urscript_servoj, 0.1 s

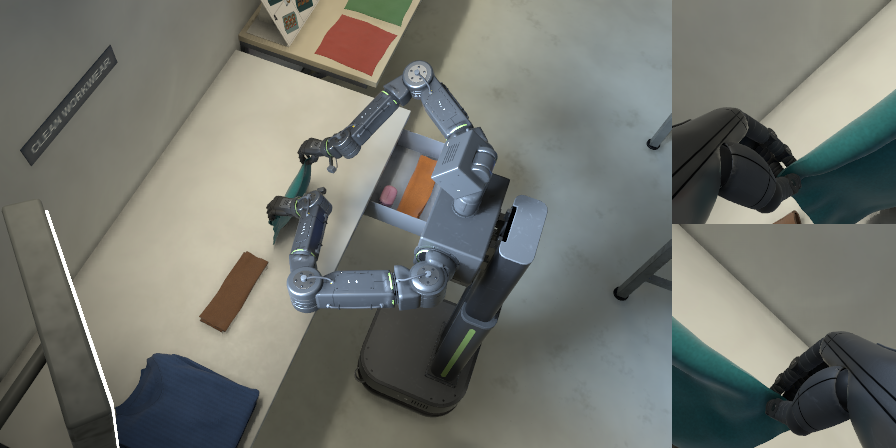R joints 99 45 -119 111 32 -56 93, 582 -165 974, 22 0 -98, 98 1 22, 0, tips 13 33 104, 18 47 106, 4 46 105, -11 40 103, -23 41 92. L joints 83 28 -99 104 30 -74 90, 578 46 972, 22 0 -98, -97 -1 -22, 3, tips 14 -35 102, 18 -51 105, 3 -51 104, -11 -47 102, -24 -48 92. Torso joints 759. Base. Camera 85 891 2641, 16 -46 -87, -92 -39 3
servoj([1.7286, 0.7802, -2.0762, 1.9330, 0.5576, -0.9760, 1.6264]) # right
rq_move(255) # right
set_thumb([0.013, 0.033, 0.104]) # right
set_index([0.018, 0.047, 0.106]) # right
set_middle([0.004, 0.046, 0.105]) # right
set_ring([-0.011, 0.040, 0.103]) # right
set_little([-0.023, 0.041, 0.092]) # right
servoj([1.4505, 0.4925, -1.7280, 1.8233, 0.5198, -1.2979, 1.5772]) # left
rq_move(244) # left
set_thumb([0.014, -0.035, 0.102]) # left
set_index([0.018, -0.051, 0.105]) # left
set_middle([0.003, -0.051, 0.104]) # left
set_ring([-0.011, -0.047, 0.102]) # left
set_little([-0.024, -0.048, 0.092]) # left
set_torso([0.759])
set_base([0.000, 0.000, 0.0000])

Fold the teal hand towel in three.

servoj([1.6452, 0.7922, -2.0713, 1.9655, 0.3574, -1.0275, 1.7446]) # right
set_thumb([0.015, 0.052, 0.095]) # right
set_index([0.017, 0.034, 0.101]) # right
set_middle([0.004, 0.040, 0.103]) # right
servoj([1.4031, 0.4948, -1.7630, 1.8423, 0.3676, -1.2938, 1.6444]) # left
rq_move(255) # left
set_thumb([0.015, -0.048, 0.096]) # left
set_index([0.017, -0.041, 0.101]) # left
set_middle([0.003, -0.048, 0.103]) # left
set_little([-0.024, -0.049, 0.092]) # left
set_base([0.000, 0.000, -0.0001])
